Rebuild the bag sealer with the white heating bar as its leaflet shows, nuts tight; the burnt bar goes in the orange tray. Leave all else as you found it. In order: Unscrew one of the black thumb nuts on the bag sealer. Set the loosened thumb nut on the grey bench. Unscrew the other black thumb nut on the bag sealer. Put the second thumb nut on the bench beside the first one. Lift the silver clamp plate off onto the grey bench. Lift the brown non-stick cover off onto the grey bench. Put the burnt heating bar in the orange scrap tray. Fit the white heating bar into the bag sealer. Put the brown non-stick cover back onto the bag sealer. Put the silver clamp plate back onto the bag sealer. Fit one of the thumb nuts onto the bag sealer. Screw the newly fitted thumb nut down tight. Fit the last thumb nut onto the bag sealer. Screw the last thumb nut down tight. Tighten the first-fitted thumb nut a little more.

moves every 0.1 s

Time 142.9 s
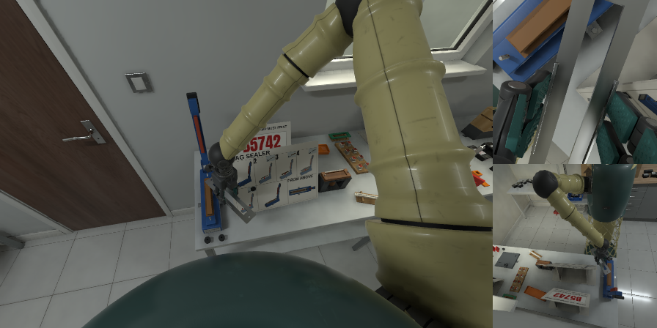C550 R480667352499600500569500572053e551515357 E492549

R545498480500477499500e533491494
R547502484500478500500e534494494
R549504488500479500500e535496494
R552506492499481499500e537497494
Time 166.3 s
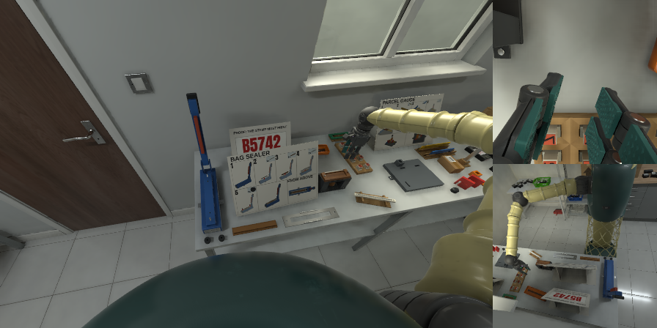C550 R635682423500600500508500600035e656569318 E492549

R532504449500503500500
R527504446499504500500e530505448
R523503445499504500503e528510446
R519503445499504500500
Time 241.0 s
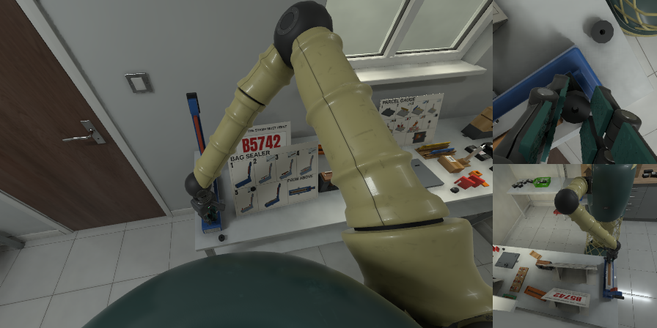C550 R458686338500600500430500429023e525531361 E492549

R498500500500551500500e501501500
R498500500500551500500
R498500500500552500500e498499499
R498500500500553500500e500500500
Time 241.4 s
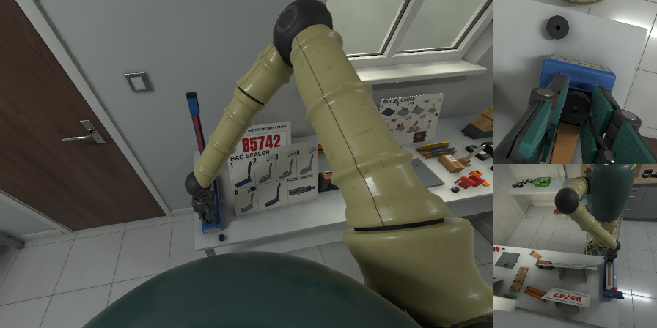C550 R458685338500600499401500488023e525530361 E492549

R498500500500552500500e499500500
R498500500500552500500e498499500
R498500500500552500500e498499499
R498500500500552500500e498499499
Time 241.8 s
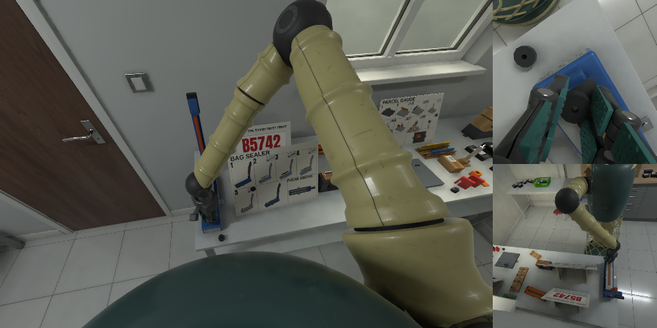C550 R458685338500600499428500569023e525530361 E492549

R498499500500552500500e498499499
R499499500500552500500e497498499
R499499500500552500500e498498499
R499499500500552500500e498499499
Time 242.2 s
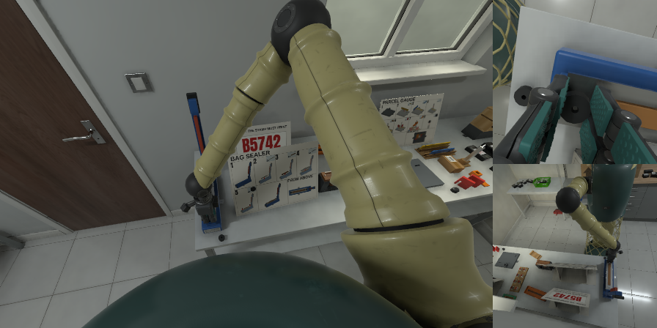C550 R459686337500600499498501600023e524529360 E492549

R499499500500552500500e498498499
R499499500500552500500e497498498
R499499500500552500500e497498498
R499499500500552500500e497498498
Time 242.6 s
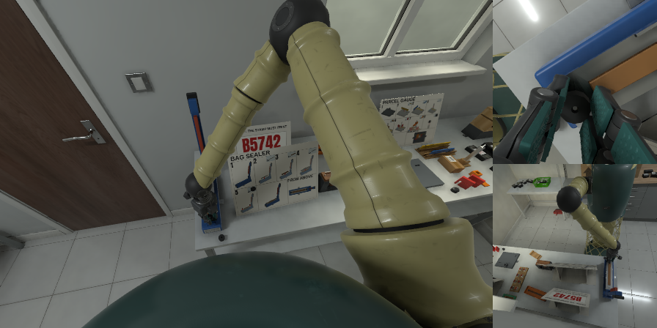C550 R459685337500600500569500573023e523529360 E492549

R499499500500552500500e497497498
R499499500500552500500e496497498
R499499501500552500500e496497498
R499499501500552499500e495497497
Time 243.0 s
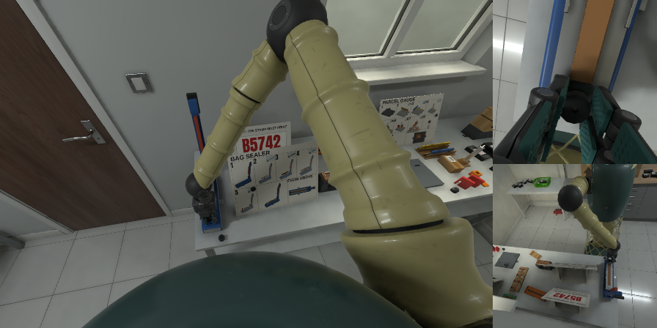C550 R458686338500600500600500503023e521528359 E492549

R499499500500552499500e495496497
R499499500500552500500e494495496
R499499500500550500500e494494496
R499499500500534500500e496496497
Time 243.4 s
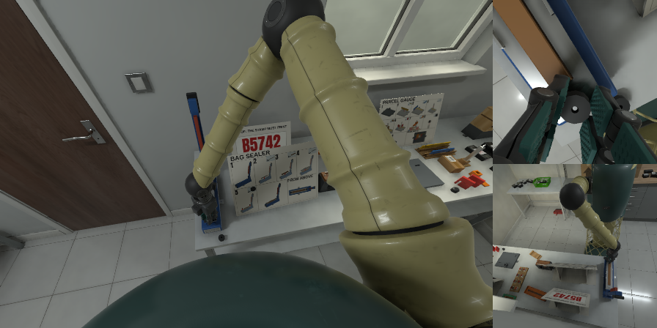C550 R458685337500600499579500439023e519526357 E492549

R500499500500514500500e498498499
Re500499500
hold
R499499500500499500515
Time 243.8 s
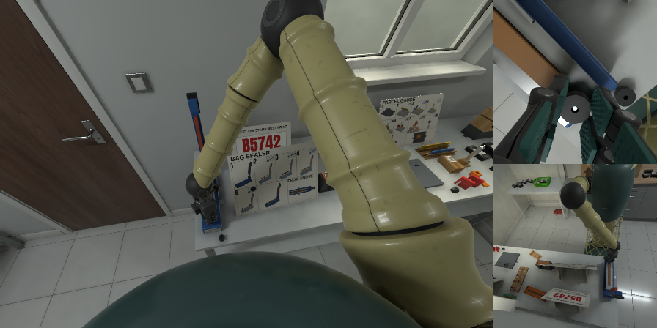C550 R459686338500600500564500423023e519525357 E492549

R499499500500499500513
hold
hold
R501500500
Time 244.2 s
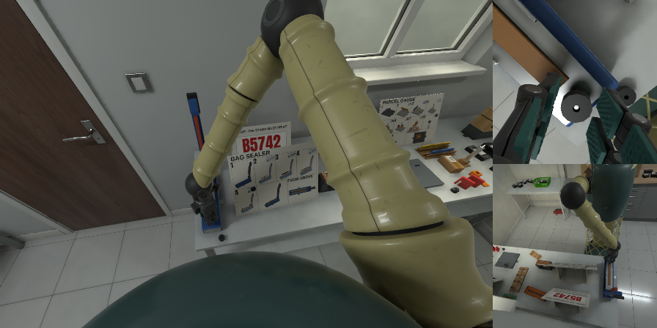C550 R458685338500600500565500424036e519525357 E492549

R501494500
R500486499
R500481497501498500500e508486495
R502480494501495500504
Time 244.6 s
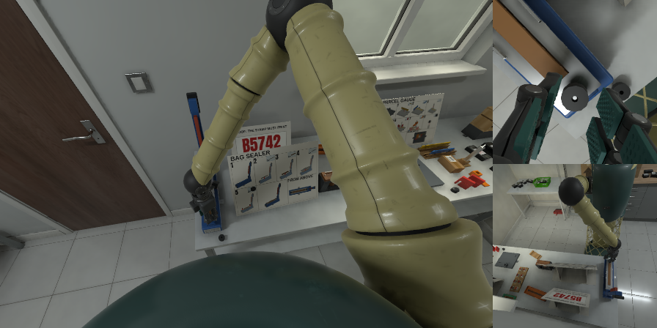C550 R459679337500600500567500425036e521521356 E492549

R506484488501488500500
R509489483502480500500
R512496476503474499500e489488491
R513501474504470499504e485491492
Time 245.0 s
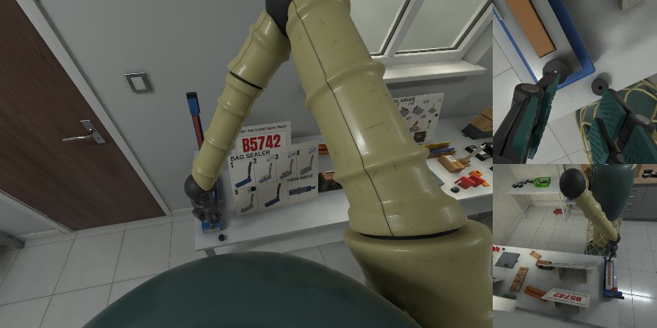C550 R463675329500600504587502450043e519514352 E492549

R515509475505467499500e480499494
R515517478505467499500e485513502
R512522485504469498500e496527512
R510525493504472498500e504534517
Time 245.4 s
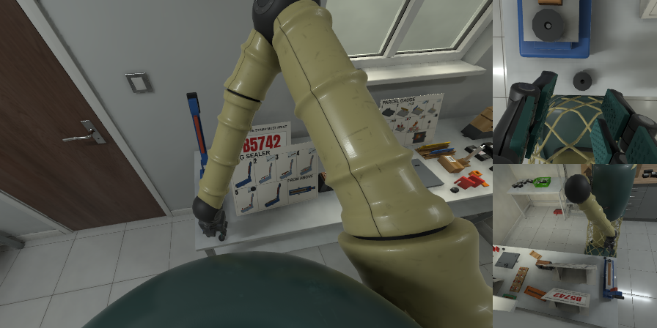C549 R468682321498599510600503492044e514520354 E492549

R507524502503478498500e499528512
R503523508503483498505
R500520507502490499500
R500518503
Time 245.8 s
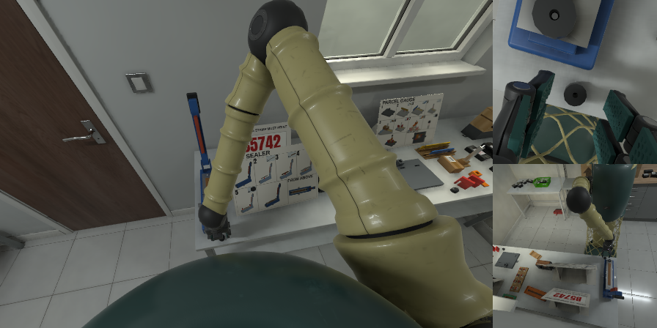C549 R470693323497599513598500518049e513530357 E492549

R501511501500500500497
R501504500
hold
hold
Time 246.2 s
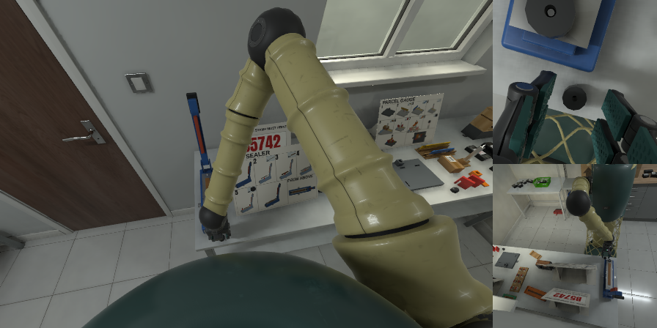C549 R470695323497599513598500518046e512533358 E492549

R500500500
hold
hold
hold
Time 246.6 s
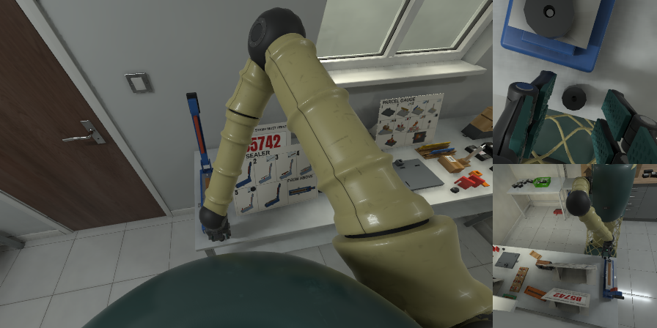C550 R470695323497599513598500518046e512533358 E492549

hold
hold
R501507499500500500503
R501515499500500500493
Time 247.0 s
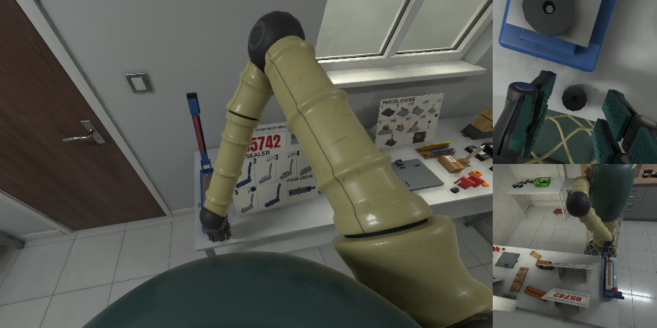C550 R470696323497599513598500518046e512534359 E492549

R501518499
R501517500501500500489e497518504
R501514500
R500510499500500500500
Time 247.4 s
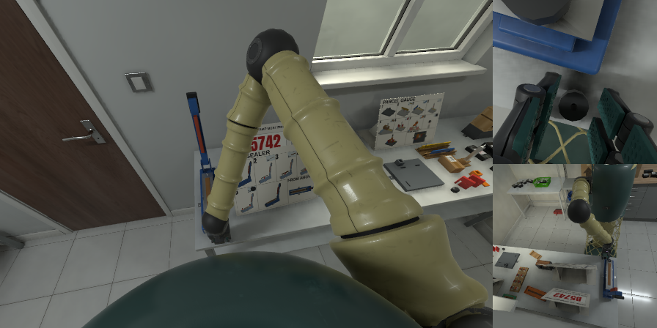C550 R471704323497599514598500518038e512542361 E492549

R500506500
hold
hold
R500499499500500500482
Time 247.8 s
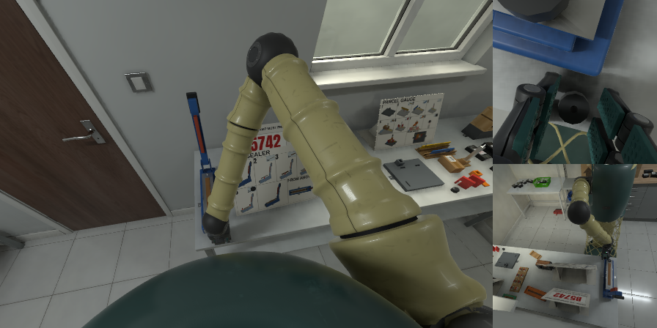C550 R471705323497599513598500518038e512544361 E492549

hold
R500500500
hold
hold
R500500500500500500495
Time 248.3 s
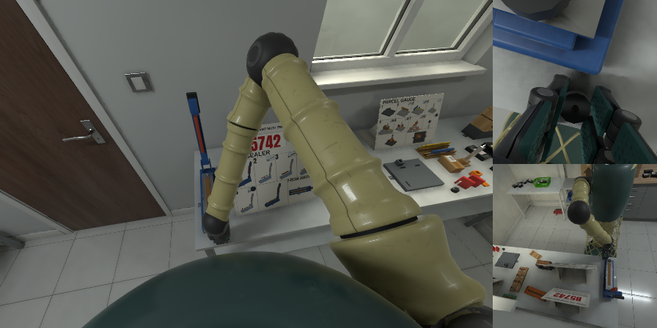C550 R471705323497599513598500518023e512543361 E492549

hold
hold
R500492500
R501482499
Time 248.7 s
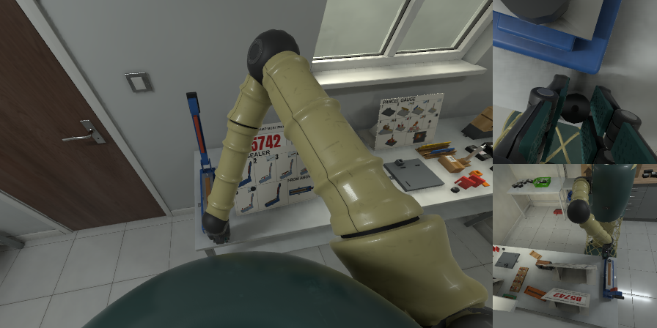C550 R471702323497599514598500518023e512542361 E492549

R507474495e506473494
R514470491500499500500e510470494
R515471496e513469493
R513473506
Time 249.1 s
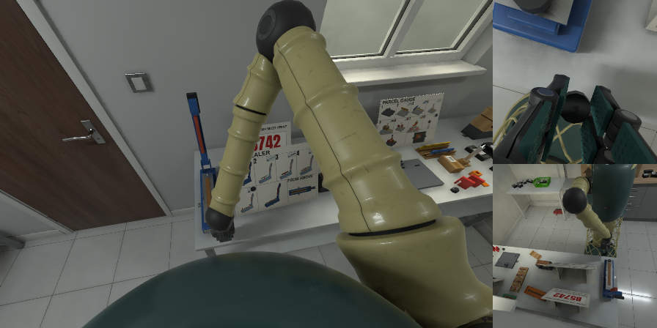C549 R475691321497599514598500519023e516530359 E492549

R507474522
R500474535
R492476546e491457476
R486480551
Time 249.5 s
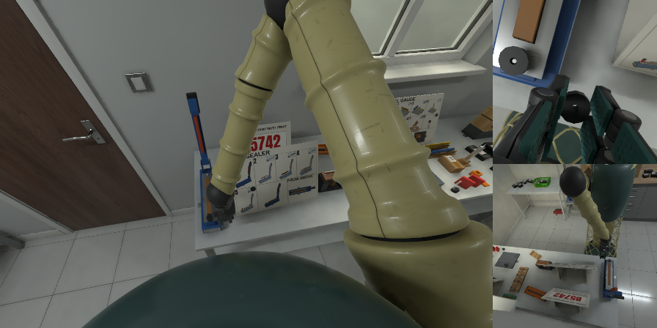C550 R475680338497599513598500519023e518513351 E492549

R482485555
R478488556e492489490
R476491556e514506508
R476494555e525518519
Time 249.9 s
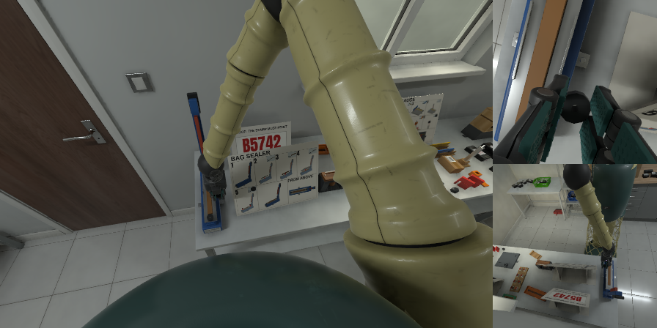C549 R466675362498599513598500519023e516508348 E492549

R474495554e525523521
R472495553e520526519
R471496550e512528517
R472498548e506528515
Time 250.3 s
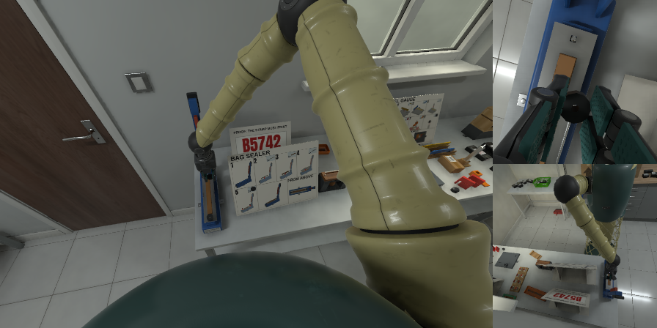C550 R454673384498599513598500519023e526519356 E492549

R478500541e501525511
R485503531501501500500e498520508
R491509518
R496515507
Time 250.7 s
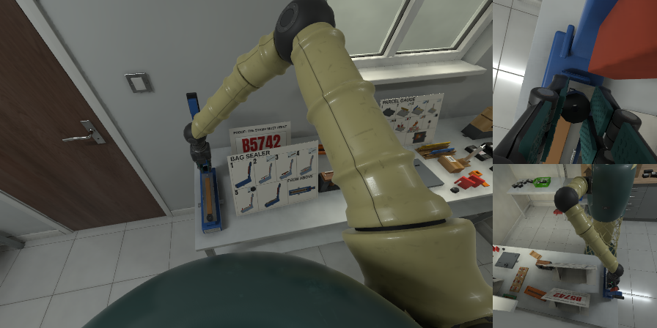C550 R448676396498599513598500518023e526529361 E492549

R499516500
R500512499
R500506500
R500502500
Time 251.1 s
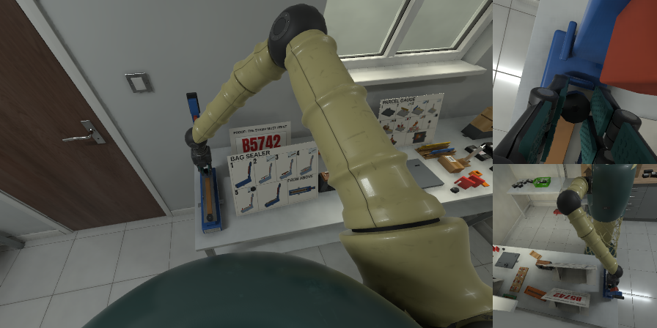C550 R448680396498599513598500518023e523532361 E492549

hold
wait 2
R500501500
R500503500
R500505499
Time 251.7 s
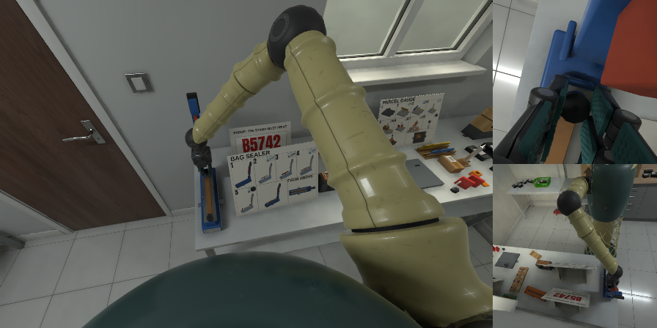C550 R448681396498599513598500518023e523533361 E492549

R500505499
R500505499
R500505499
R500506500
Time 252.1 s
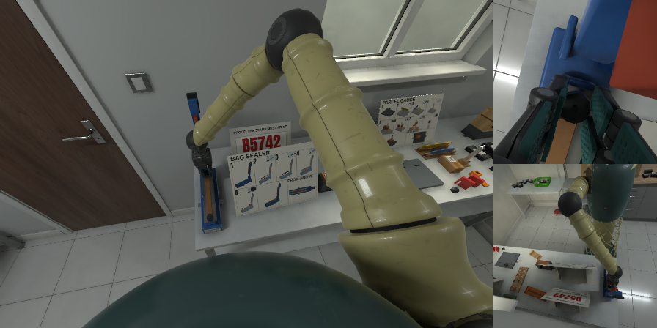C550 R448683396498599513598500518023e522534361 E492549

R500505500
R500503499
hold
hold
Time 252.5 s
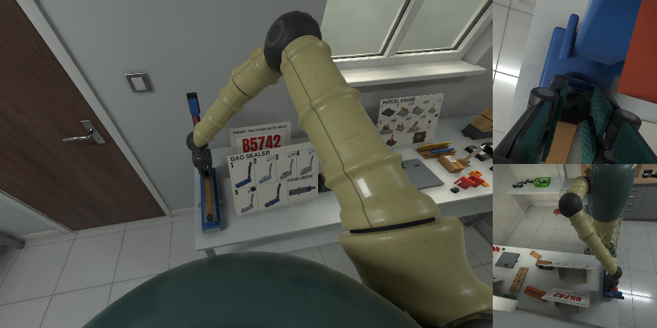C550 R448684396498599513598500518023e521535362 E492549

R500501500499522503500e496498498
R500501500499544506500e486492494
R500501499499552507500e479488490
R500501499499552507500e477487488
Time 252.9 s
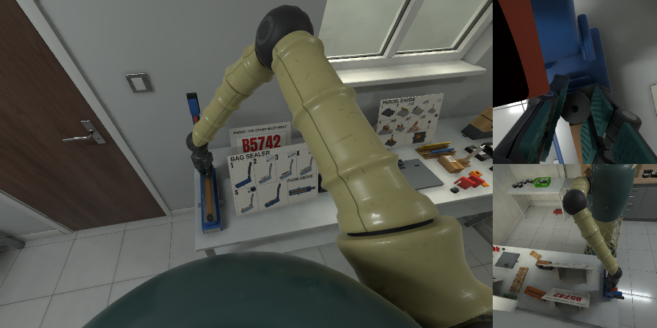C550 R448685396498599513590508458023e516532359 E492549

R500500499499552507500e476488487
R500500499499553507500e474488486
R500500499499553508500
R500500499500549507500
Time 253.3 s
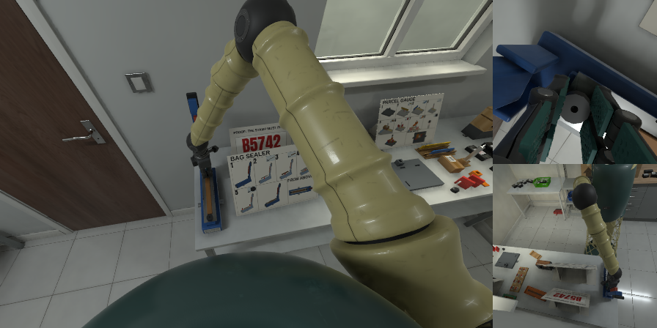C550 R448684396497599513533513406023e506527354 E492549

R500500499500530504500
R500500499500511501515
R501500499500502500513
hold
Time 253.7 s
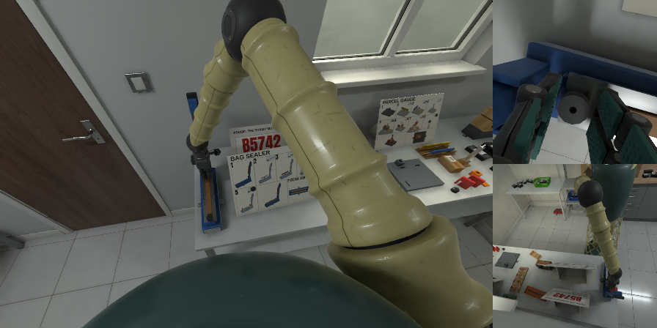C550 R448685396498599513515513402036e500525351 E492549

hold
R499500500500496500500
R499500500501477497500e515505508
R500500500501456494500e525508514
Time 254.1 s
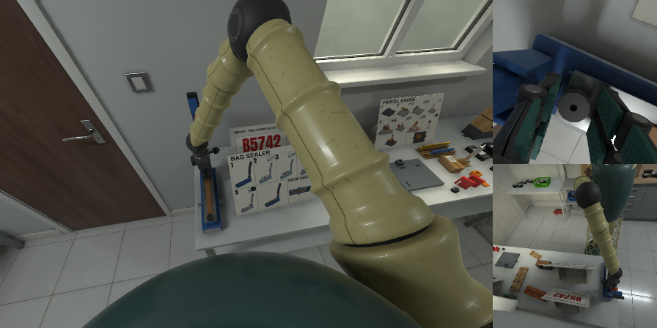C550 R448684396498599513538513409036e503526352 E492549

R501500500501447493500e529510516
R501500500501446493500e528512515
R500500499501445493500e527513514
R499499500501446493500e526513513
